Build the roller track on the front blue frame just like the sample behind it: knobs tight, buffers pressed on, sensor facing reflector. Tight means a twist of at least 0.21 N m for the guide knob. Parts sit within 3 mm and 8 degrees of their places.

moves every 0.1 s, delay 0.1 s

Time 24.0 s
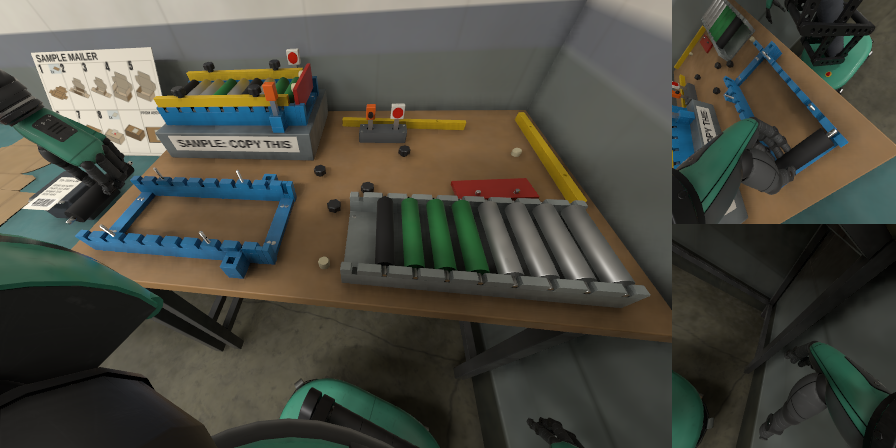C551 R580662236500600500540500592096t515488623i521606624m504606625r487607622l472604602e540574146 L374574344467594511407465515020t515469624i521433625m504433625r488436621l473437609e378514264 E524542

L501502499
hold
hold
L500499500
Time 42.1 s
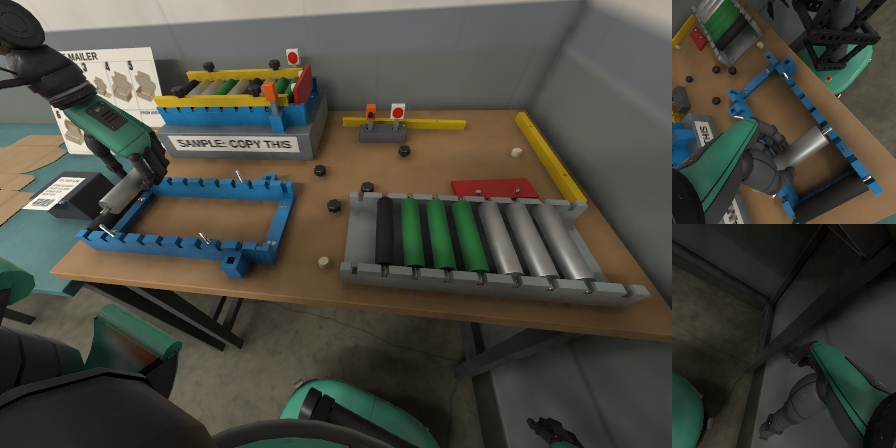C551 R580662236500600500540500592096t515488623i521606624m504606625r487607622l472604602e540574146 L396569341455589506412455514026t514469624i520429625m504429625r487430621l472431609e376530267 E524542

L473512505501500502500e499503498
L486516502
L496516500
L499515499
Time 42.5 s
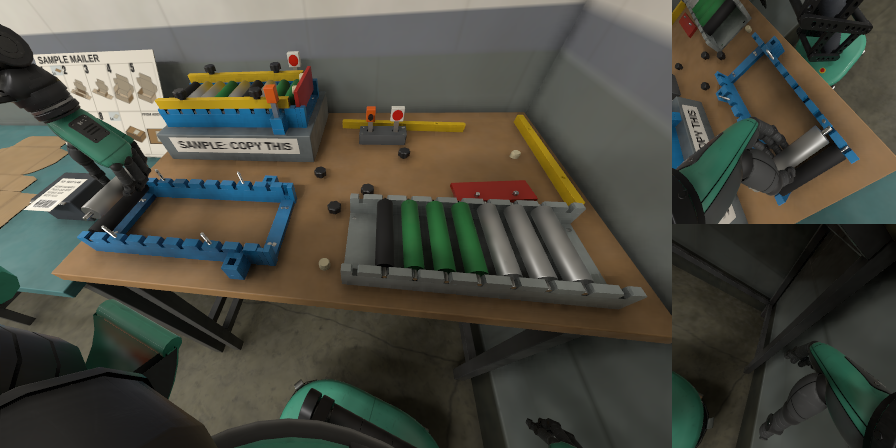C550 R581663237500600500540500592096t515488623i521606624m504606625r487607622l472604602e540575146 L383575343454588507413453513026t514469624i520429625m504429625r487430621l472431609e376532266 E524542

L501508500
hold
hold
hold
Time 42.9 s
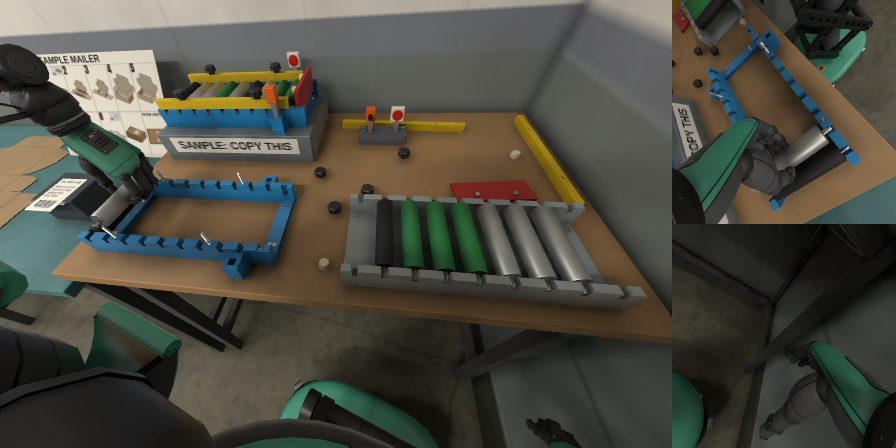C550 R581663236500600500540500592096t515488623i521606624m504606625r487607622l472604602e540575146 L383579343453588507413453513026t514469624i520429625m504429625r487430621l472431609e376532265 E524542

L500499499500501500500
L500501498501502500500
L501503497502502500500
L501503497502502500500t503472489i500517495r500503500
L500503498502502499500
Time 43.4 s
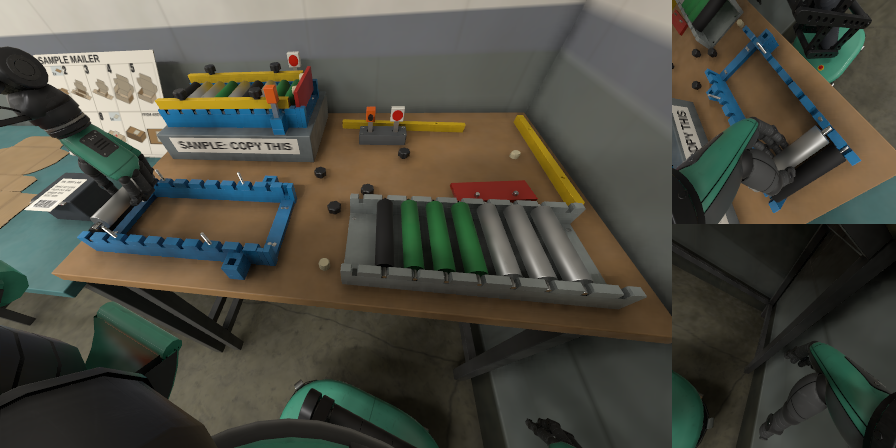C550 R581663236500600500540500592096t515488623i521606624m504606625r487607622l472604602e540575146 L383580342453588509413453514026t514469624i520429625m504429625r487430621l472431609e375532264 E524542

L500504499
L500504499r500504499
L501504499
L501504500
